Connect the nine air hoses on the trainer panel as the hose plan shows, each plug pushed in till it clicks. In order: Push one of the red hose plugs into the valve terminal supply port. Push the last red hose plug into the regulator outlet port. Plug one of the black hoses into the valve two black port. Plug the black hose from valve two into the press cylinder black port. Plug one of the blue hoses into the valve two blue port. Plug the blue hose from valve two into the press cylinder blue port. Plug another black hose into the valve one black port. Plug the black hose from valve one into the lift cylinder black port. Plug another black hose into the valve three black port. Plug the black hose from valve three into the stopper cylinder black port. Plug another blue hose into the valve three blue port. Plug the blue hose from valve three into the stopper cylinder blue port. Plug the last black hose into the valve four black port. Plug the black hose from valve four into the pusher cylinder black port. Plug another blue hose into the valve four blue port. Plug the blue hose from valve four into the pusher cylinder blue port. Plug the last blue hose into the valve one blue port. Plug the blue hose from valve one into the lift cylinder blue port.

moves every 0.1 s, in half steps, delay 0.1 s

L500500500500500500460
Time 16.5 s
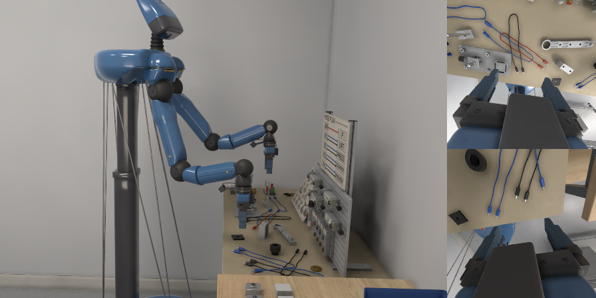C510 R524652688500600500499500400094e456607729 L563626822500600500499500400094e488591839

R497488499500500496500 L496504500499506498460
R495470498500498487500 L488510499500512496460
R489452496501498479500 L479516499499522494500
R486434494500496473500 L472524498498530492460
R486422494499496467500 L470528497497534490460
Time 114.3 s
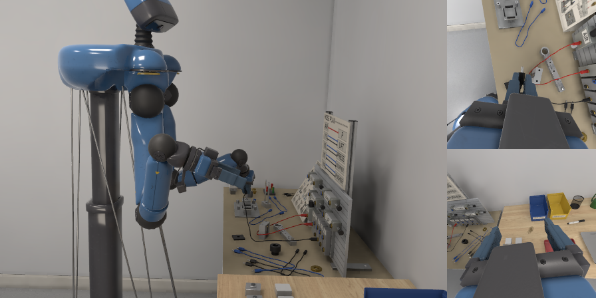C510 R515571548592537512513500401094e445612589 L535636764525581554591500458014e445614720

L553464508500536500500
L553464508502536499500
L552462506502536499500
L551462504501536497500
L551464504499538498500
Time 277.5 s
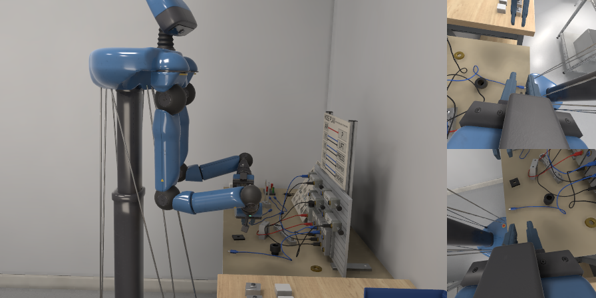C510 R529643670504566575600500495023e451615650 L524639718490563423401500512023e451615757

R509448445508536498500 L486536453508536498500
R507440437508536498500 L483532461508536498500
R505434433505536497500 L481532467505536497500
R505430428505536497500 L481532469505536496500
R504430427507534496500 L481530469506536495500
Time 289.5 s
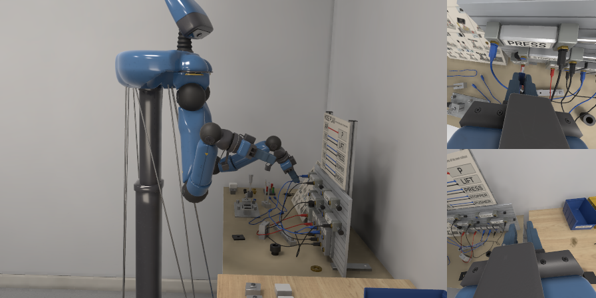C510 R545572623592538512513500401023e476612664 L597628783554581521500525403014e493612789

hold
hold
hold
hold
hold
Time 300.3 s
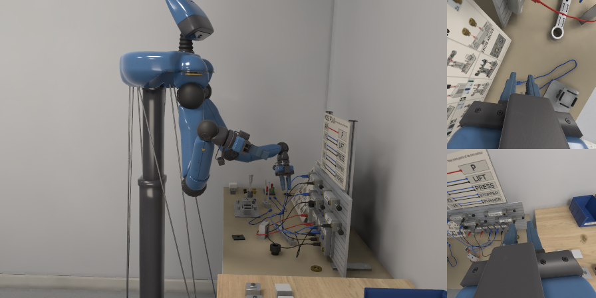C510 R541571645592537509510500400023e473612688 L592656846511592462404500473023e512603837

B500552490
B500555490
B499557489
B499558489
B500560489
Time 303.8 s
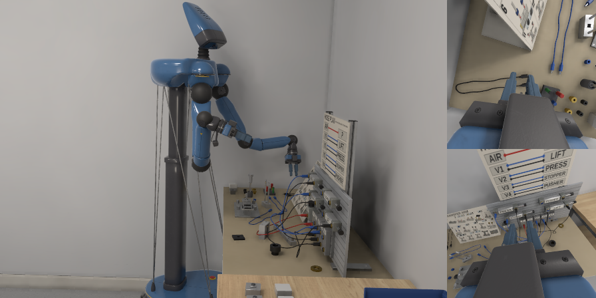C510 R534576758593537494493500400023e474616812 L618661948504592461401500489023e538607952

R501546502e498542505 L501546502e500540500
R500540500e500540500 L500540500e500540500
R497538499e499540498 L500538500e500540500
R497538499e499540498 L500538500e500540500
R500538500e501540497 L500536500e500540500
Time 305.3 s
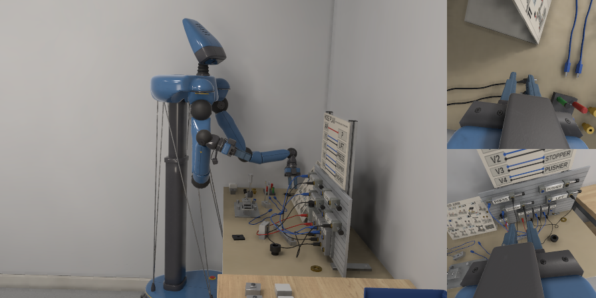C510 R534596758593537494493500400023e474637811 L618681948503592460400500493023e539627952

L499500498500532500500
L496500497500536500500
L495500498500538500500
L497500499500538500500
L497500499500536500500
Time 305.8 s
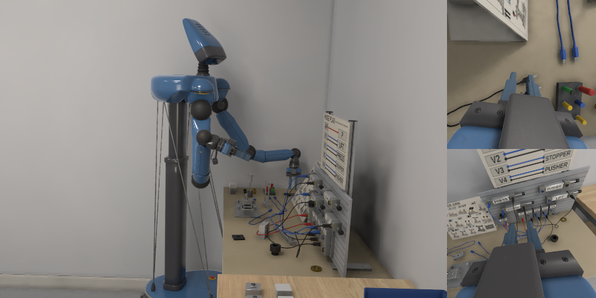C510 R534596758593537494493500400023e474637811 L617682948491592461403500522023e544624952

L497500499502536499500
L497500499502536499500
L496500500500536500500
L497498499500536500500
L498500501500536500500
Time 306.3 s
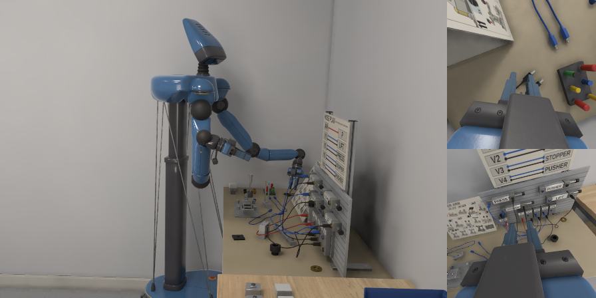C510 R534596758593537494493500400023e474637812 L616682947479592467416500555023e551620952

L498500501500536500500
L497500499500536500500
L498498501500536500500
L498500501500536500500
L498500501502534499500
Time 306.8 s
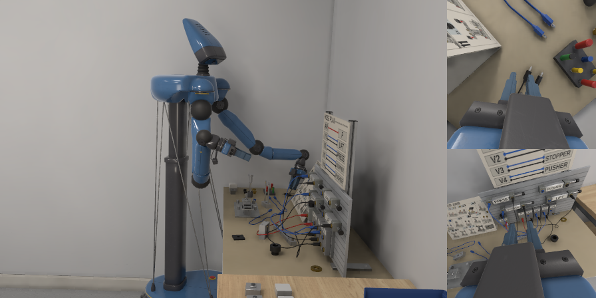C510 R534596758593537494493500400023e474637812 L616682947468592476440500580023e556615950

L498500501502528499500
L500500500500520500500
L500500500500510500500
hold
hold
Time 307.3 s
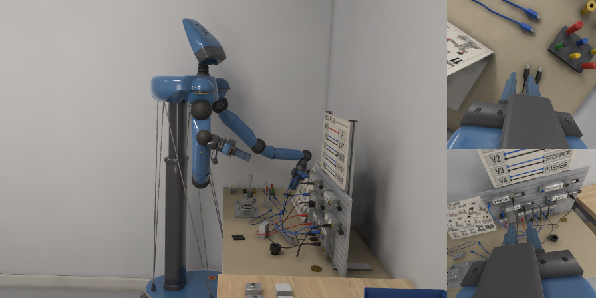C510 R534596758593537494493500400023e474637812 L616682947464592484460500592023e559613948

L500498500500500500500
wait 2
L500500500
hold
L499502503
L493516508
L486530516
L485536514
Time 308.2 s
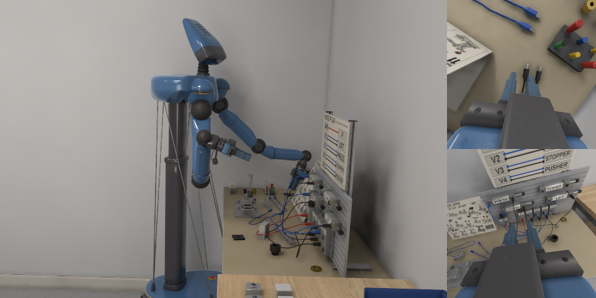C510 R534596758593537494493500400023e474637812 L615683948464592485460500592023e558613948

L491534509
L497532504
L501526502
L500512500
hold
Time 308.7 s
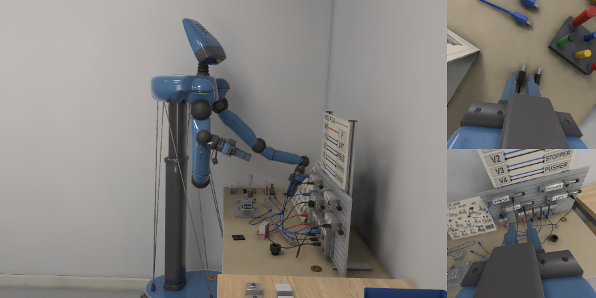C510 R534596758593537494493500400023e474637812 L613693950464592485460500592023e559612949

L500500500
L500500500500500500476
hold
hold
hold
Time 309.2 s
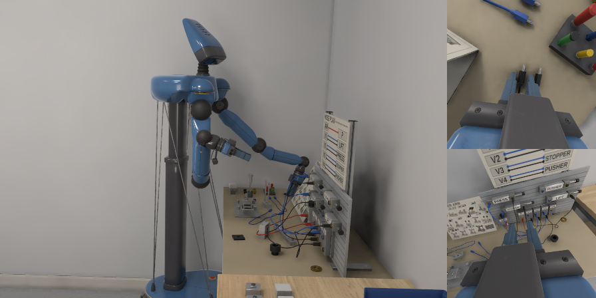C510 R534596758593537494493500400023e474637812 L613693950464592485460500592023e560612949

hold
hold
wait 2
L506480499498490501500
L514458497498482501500
L521442498499474503500
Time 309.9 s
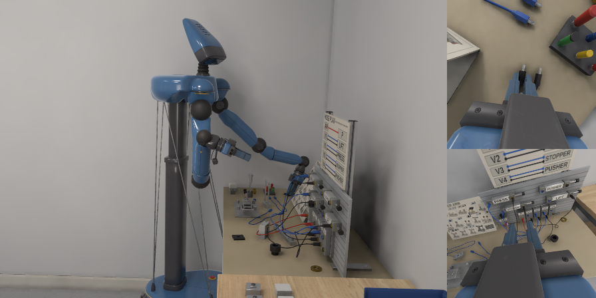C510 R534596758593537494493500400023e474637812 L614691950464592483457500590013e559612950

L527436500497466504500
L530440503497464504500
L528448506499464503500
L526454507499464503500
L524458508496464502500
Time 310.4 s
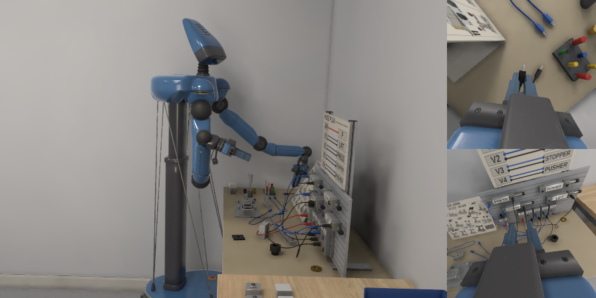C510 R534596758593537494493500400023e474637812 L621675951469591472432500573013e561610953

L516464506496462502500
L504472500498462501500
L493482495498464501500
L486488494498464501500
L483492493498464501500
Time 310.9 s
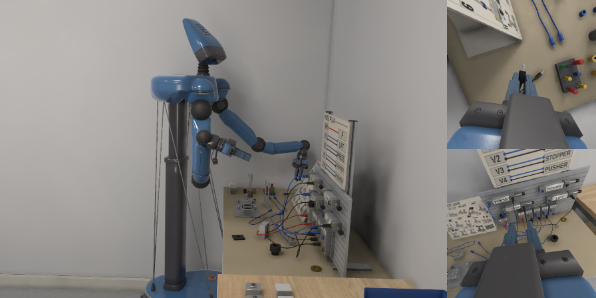C510 R534596758593537494493500400023e474637812 L623666951482590460409500542013e555615956

L483492493498464501500
L483492493498464501500
L483492493498464501500
L483490493498464501500
L485486492498464501500
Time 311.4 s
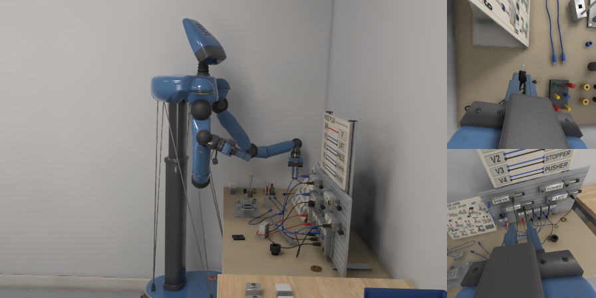C510 R534596758593537494493500400023e474637812 L619664949497589455400500507013e543624954

L489470487493464499500
L493454481488466499500
L498432474483468497500
L504414471479470494500
L507404470477472494500
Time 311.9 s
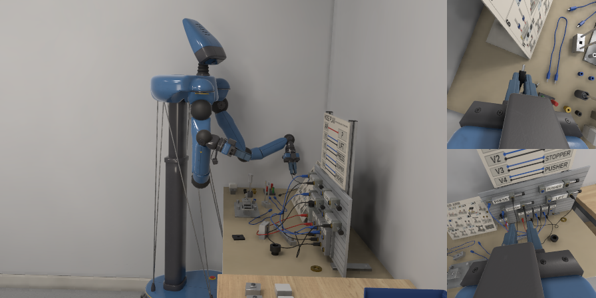C510 R534596758593537494493500400023e474637812 L617651944515584448403501474013e536629953

L507400470475474494500
L508398476476474492500
L508394485477474489500
L509390496476476487500
L509390505475476485500
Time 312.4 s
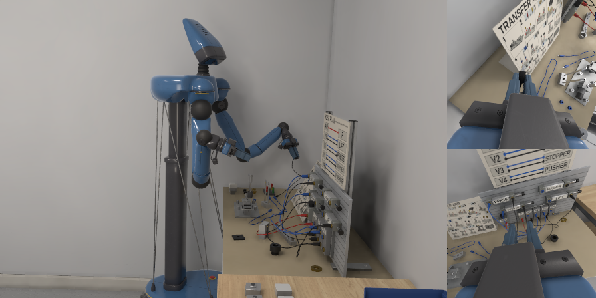C510 R534596758593537494493500400023e474637812 L619626938534571439412500452013e536629954

L508388507477474485500
L509388509479474484500
L507388514480474483500
L503388519483472484500
L499390525486470485500
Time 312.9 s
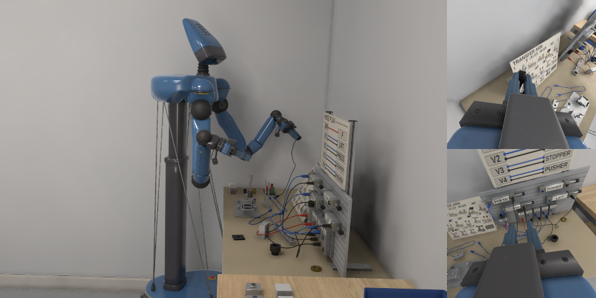C510 R534596758593537494493500400023e474637812 L621592941561550438429500430013e540625959

L497390530488468486500
L496392533489468487500
L496394533491466487500
L496396533493466486500
L494398534493466486500
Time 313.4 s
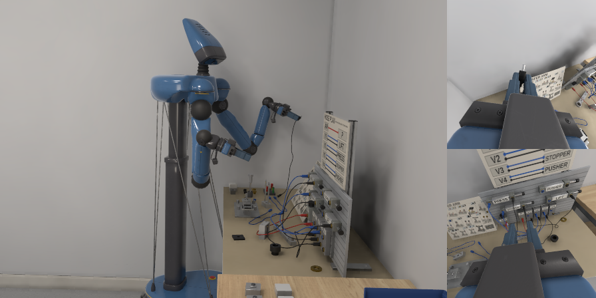C510 R534596758593537494493500400023e474637812 L620565949581536454451500413013e548619964

L493408532496466487500
L493418526496466487500
L490426520497466486500
L490432516497466486500
L489436514497466486500
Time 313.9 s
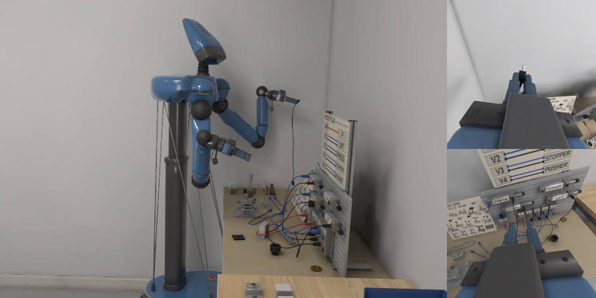C510 R534596758593537494493500400023e474637812 L618540957596523482482500402013e560607966

L487436515499466485500
L482436518502464486500
L480438519503464488500
L477436516503464488500
L474432511503464488500
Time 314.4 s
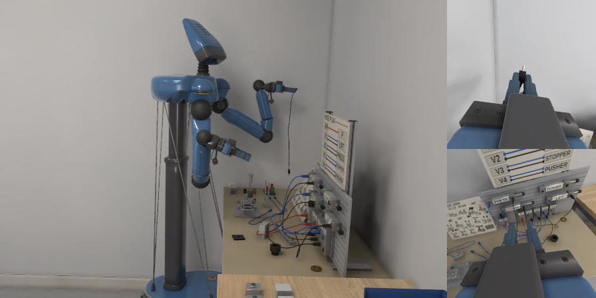C510 R534596758593537494493500400023e474637812 L613521962598508517518500402013e573593953

L475424503504464489500
L478418500505462491500
L478414500504462494500
L479416499505464496500
L479432499505470496500
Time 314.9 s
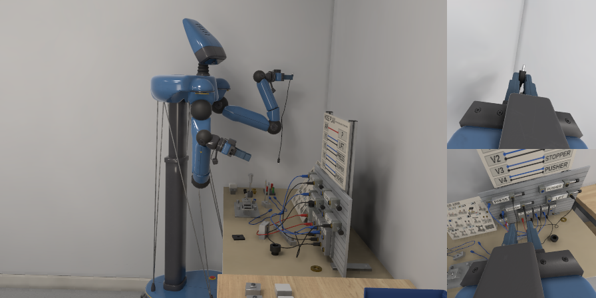C510 R534596758592537494493500400023e474637812 L607502963589500547547499411013e581577933

L478452500503480496500
L479474502504490498500
L480492501
L485498501
L489500501
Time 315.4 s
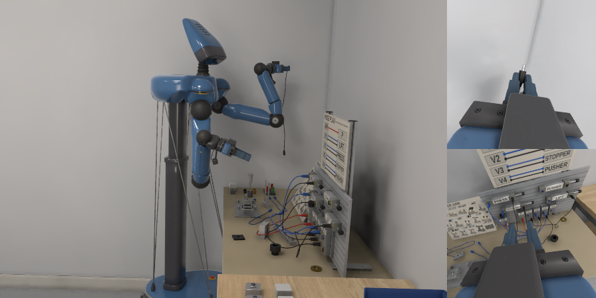C510 R534596758593537494493500400023e474637812 L601490962580496560560500420013e581568921

L495500498
hold
hold
hold
hold
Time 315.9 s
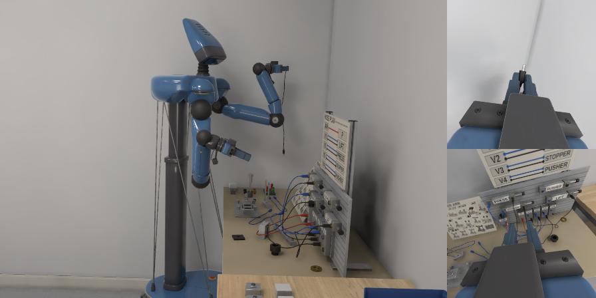C510 R534596758593537494493500400023e474637812 L599490962580496560560500420013e581567920

hold
hold
hold
hold
hold
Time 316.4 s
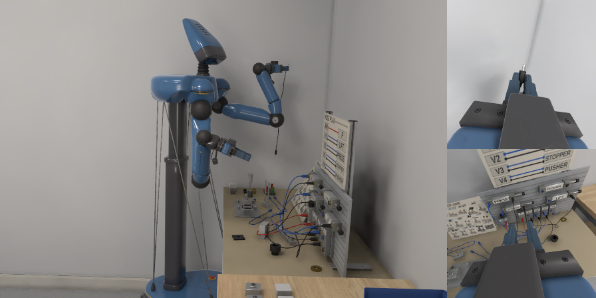C510 R534596758593537494493500400023e474637812 L600490962580496560560500420013e581567920

B500498500
B500495500
B499492500
B499488500
B499484500
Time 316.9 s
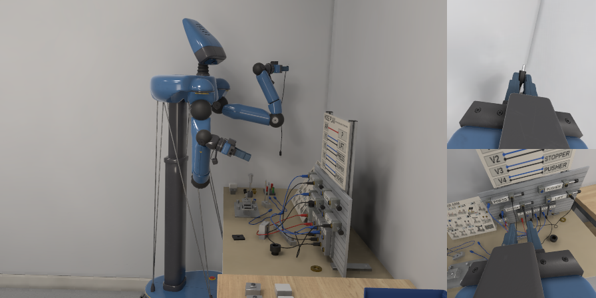C510 R534596756592538494493500400023e474637810 L599491961580496560560500420013e581567918

B499480500
B498477500
B498473500
B498470500
B498467500
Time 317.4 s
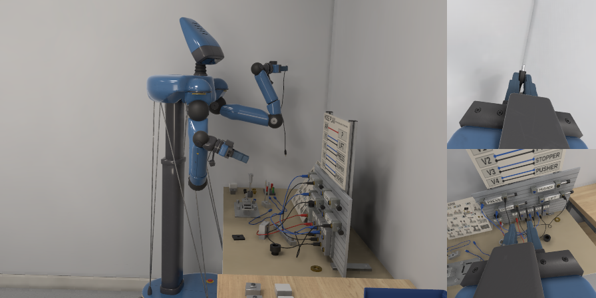C510 R530596745592537494493500400023e471637798 L596491949580496560560500420013e578567907

B498464500
B498460500
B498458500
B497455500
B497453500
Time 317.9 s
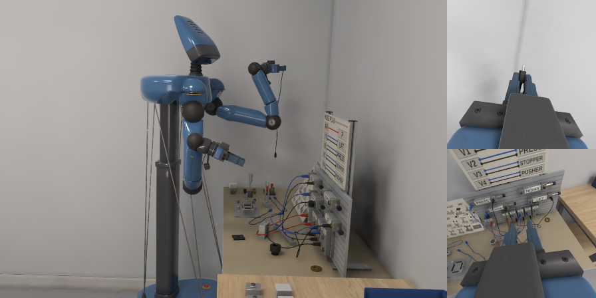C510 R525596725592537494493500400023e465637778 L590491929580496560560500420013e572567887

B497451501
B497449501
B496447500
B496446500
B497445500
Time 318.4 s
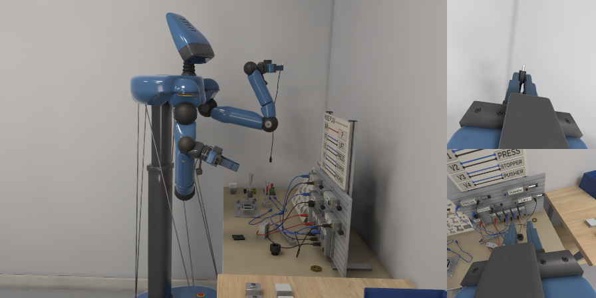C510 R516596695592537494493500400023e456637746 L582491900580496560560500420013e563567855

B497444500
B497443500
B496442500
B496442500
B496442500
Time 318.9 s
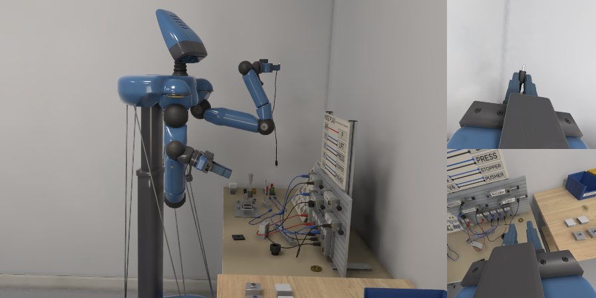C510 R509596668592537494493500400023e449637721 L574491872580496560560500420013e556567830

B497442500
B497443501
B497444501
B496444500
B496446500
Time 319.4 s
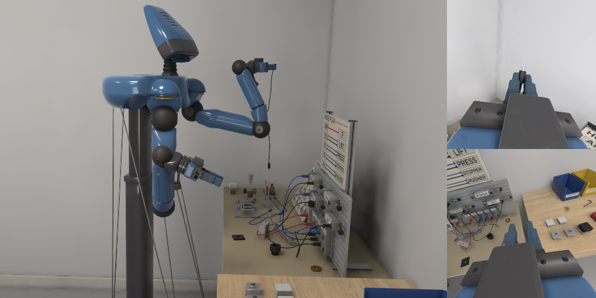C510 R500596634593537494493500400023e439637684 L565491838580496560560500420013e546567793

B497448500
B497449500
B497451500
B497453500
B497455500
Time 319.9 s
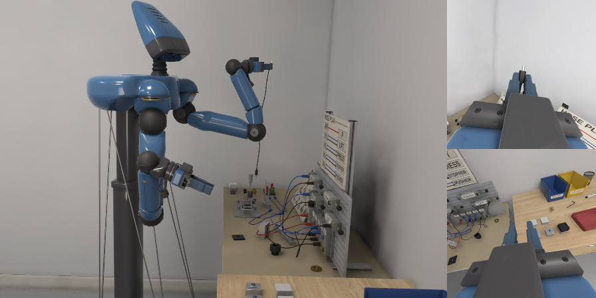C510 R492596609593537494493500400023e433637662 L557490813580496560560500420013e540567771

B497458500
B498461500
B498464500
B498467500
B498470500
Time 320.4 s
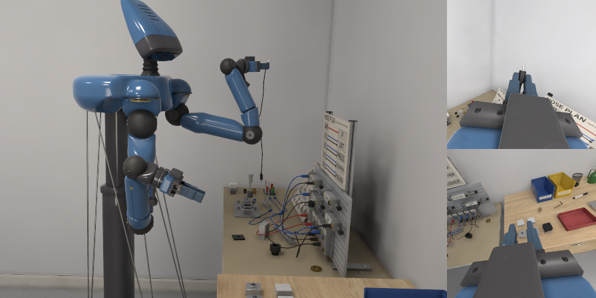C510 R486597585593537494493500400023e426637637 L551490789580496560560500420013e533567746

B498474500
B498477500
B499480500
B499484500
B499488500
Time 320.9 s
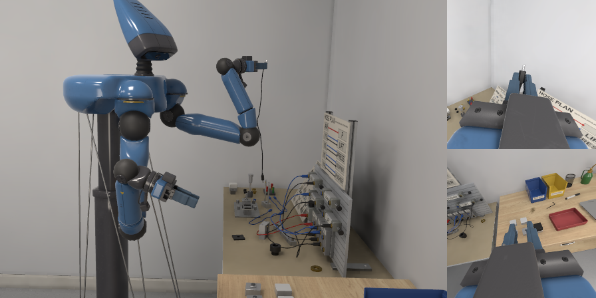C510 R483596573593537494493500400023e423637627 L547490777580496560560500420013e530567736

B500492500
B500496500
hold
hold
hold
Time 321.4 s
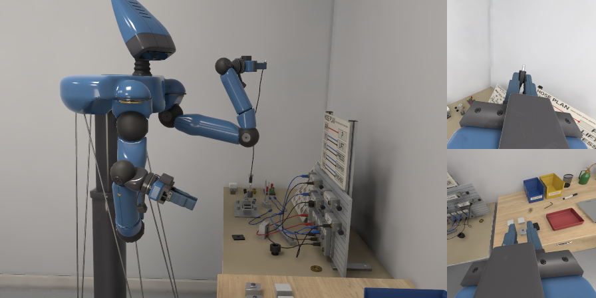C510 R482596569593537494493500400023e422637623 L547490774580496560560500420013e529567732

hold
hold
hold
hold
hold
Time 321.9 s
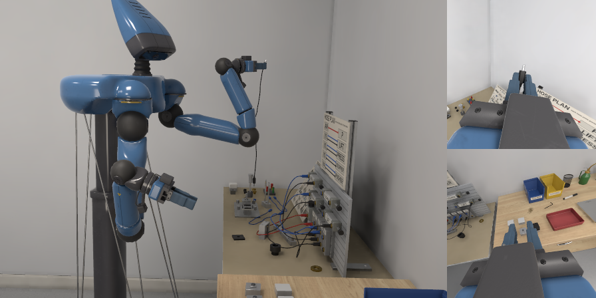C510 R482596569593537494493500400023e422637623 L547490774580496560560500420013e529567732

hold
hold
R500506500 L500504500
R500520500e501518502 L500518500e500520500
R500534500e500536500 L500536500e500536500
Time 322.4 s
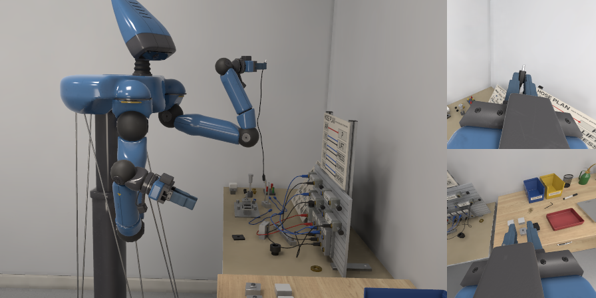C510 R482597570593537494493500400023e422637624 L547491774580496560560500420013e529567732

R500544500e500544500 L500544500e500546500
R500544500e501542502 L500544500e500544500
R500536500e501540497 L500538500e500536500
R500522500e500530491 L500522500e502522499
hold
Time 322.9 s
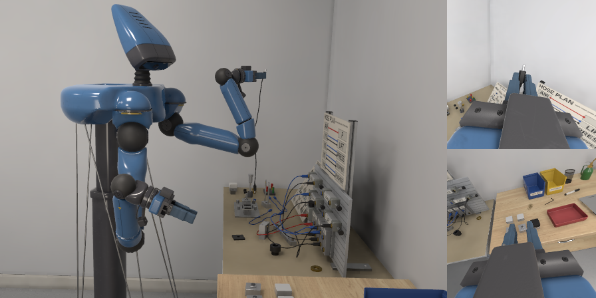C510 R482608570593537494493500400023e422648624 L547502774580496560560500420013e529579732

hold
hold
R498500501
L498500501
hold
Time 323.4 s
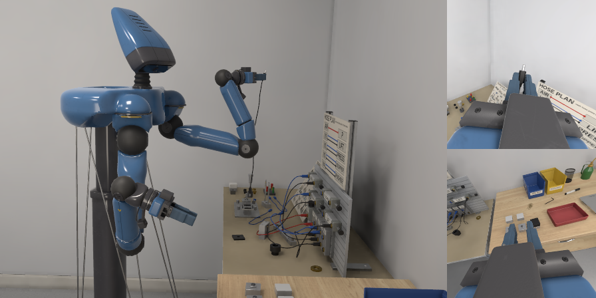C510 R482609570593537494493500400023e422649623 L547503774580496560560500420013e529579732

hold
hold
hold
hold
L500500496
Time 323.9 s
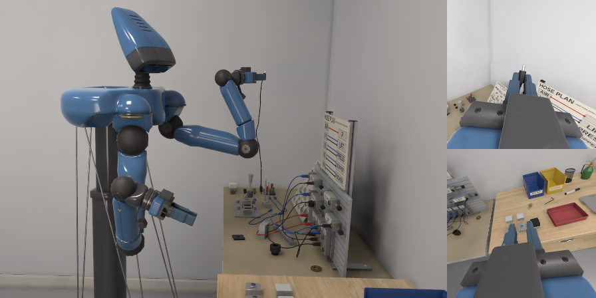C510 R482609570593537494493500400023e422649623 L547503774580496560560500420013e529579732

L497500490
L496500482
L494502478
L494522478497496504500
L495548480495494507500
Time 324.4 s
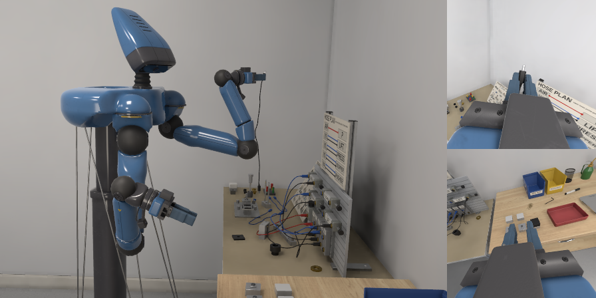C510 R482609570593537494493500400023e422649623 L546504770579497561561500420013e526581725

L495576480492490511500
L495594480490486512500
L492602475488486512500
L491604469486486513500
L490602462486486513500
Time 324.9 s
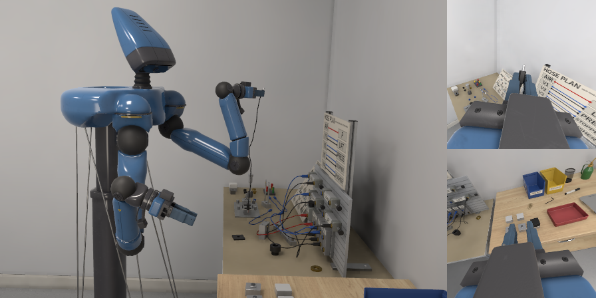C510 R482609570592538494493500400023e422649623 L544528764572510568569500427013e515602716

L490600456486486513500
L490596452488490512500
L488588448491492509500
L485576447
L485562447
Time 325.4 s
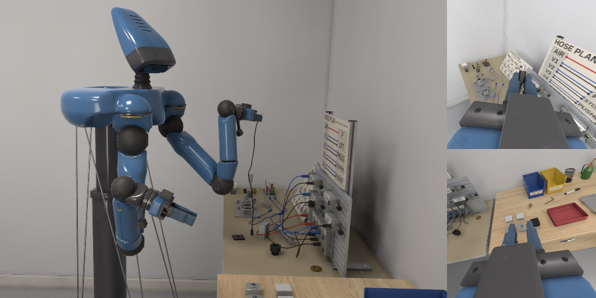C510 R482609570592538494493500400023e422649623 L541554750563524574576500435013e496621711

L484544445
L486526449
L491512469
L497504490
hold
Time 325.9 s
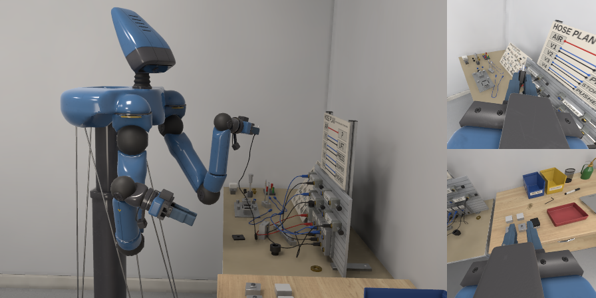C510 R482609569593537494493500400023e422649623 L538563739563524574576500435013e488626708

hold
hold
hold
hold
hold
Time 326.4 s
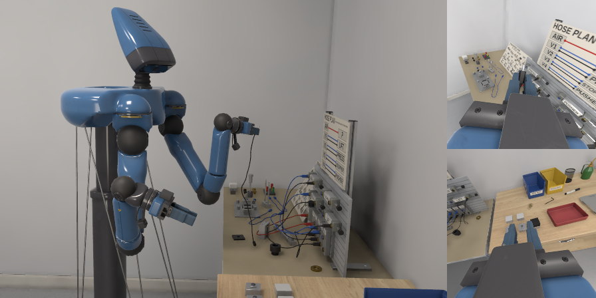C510 R482609570593537494493500400023e422649623 L538563739563524574576500435013e488626708

hold
hold
L494500474
L487498446
L482498435
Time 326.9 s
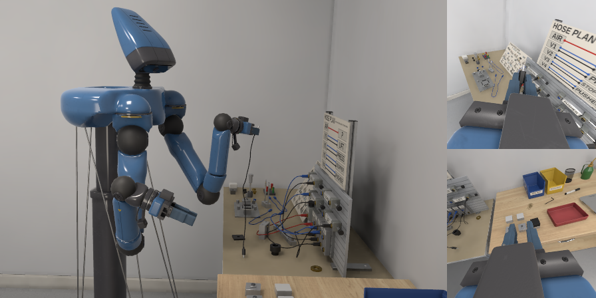C510 R482609570593537494493500400023e422649623 L538563737563524573576500435013e487626707

L479500435
L483500433
L488500435
L494502438
L498508441502498499500
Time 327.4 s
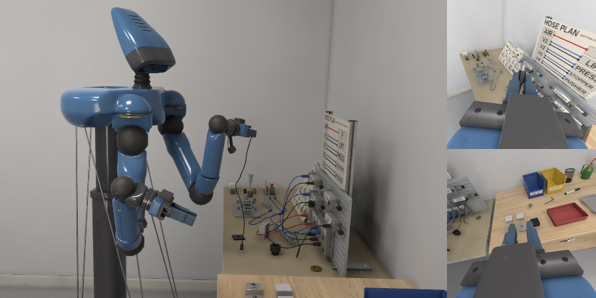C510 R482609569593537494493500400023e422649623 L533563718563524574576500435013e480624698

L497534448510492493500
L497560453517488485500
L503576452515490486500
L510578453508496489500
L524568468495508498500
